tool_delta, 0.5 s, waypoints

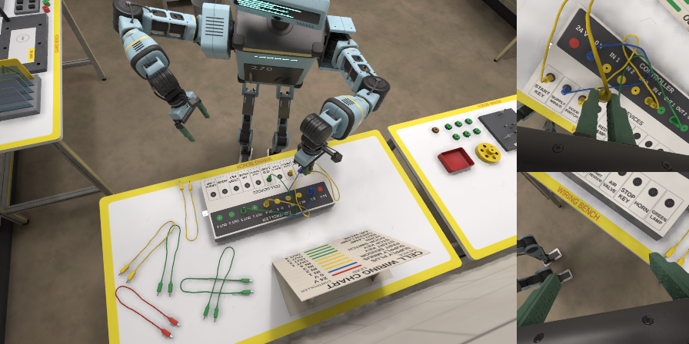R -167 842 627, 44 88 -17, -37 0 -93, 110. L 228 833 452, 9 99 -11, -73 -1 -68, 12. Base. Camera 1056, 6 88 46, 100 -7 0

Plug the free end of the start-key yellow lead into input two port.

R500500500 L498550511492507547488 B500500500
